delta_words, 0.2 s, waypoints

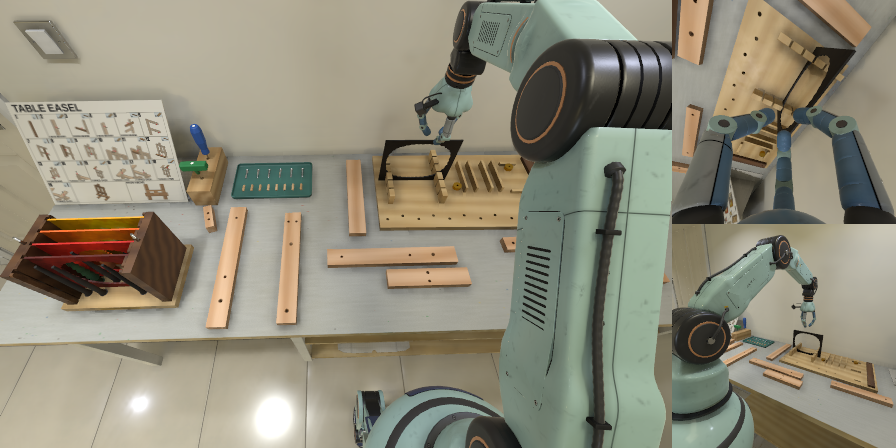R 253 488 589, 0 100 8, -1 -8 100, 25, tips 0 -20 146, 18 11 146, -18 10 147. Base. Camera 742, 0 84 55, 100 0 0

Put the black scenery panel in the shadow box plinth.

R right 1 down 21 away 37 tipaway 1 open 1t500500501i500500500m500500500 B500500500
